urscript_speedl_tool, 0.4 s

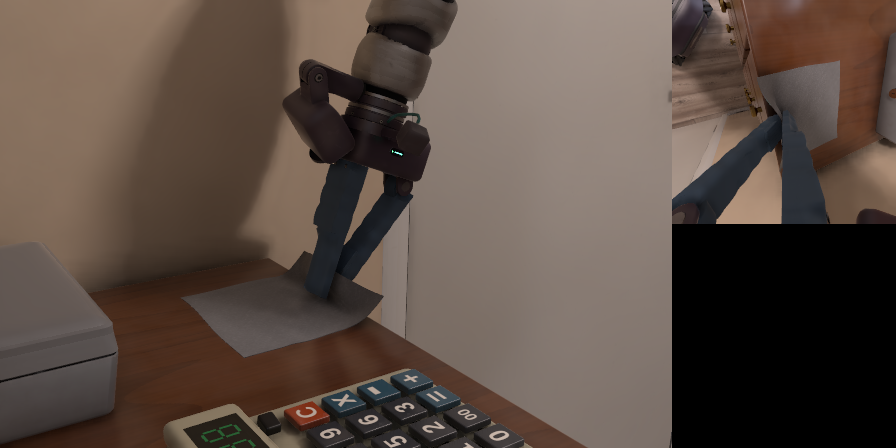R -14 294 761, -30 93 -19, -78 -35 -51, 1. Camera 313, 0 28 96, 100 0 0

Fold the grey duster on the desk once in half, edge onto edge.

speedl(in_tool([0.001, 0.031, -0.012, 0.72, 0.00, 0.01]), a=5)
rq_move(255)
